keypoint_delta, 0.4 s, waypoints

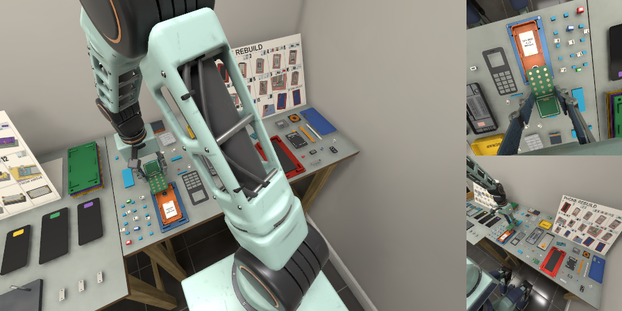R -260 590 395, -2 100 3, -89 0 -46, 52. Base. Camera 660, 0 78 62, 100 0 0

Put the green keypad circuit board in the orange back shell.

R532499446496500499506501507 B500500500
